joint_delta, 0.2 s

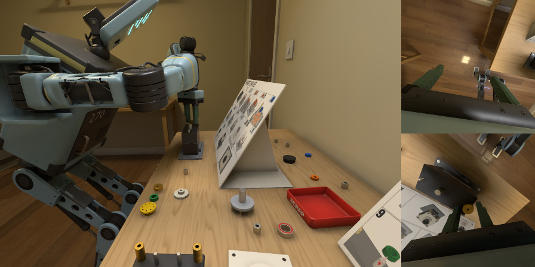R joints 122 13 -79 95 -91 101 -145, 485 -4 114, 0 0 -100, -73 68 -1, 37. L joints 137 66 -73 108 105 -115 47, 448 363 248, 0 0 -100, 0 -100 0, 110. Torso joints 299. Base. Camera 570 -757 297, -6 95 -30, 100 5 -5

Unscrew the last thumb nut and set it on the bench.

R499499502499499502635500 B500500500
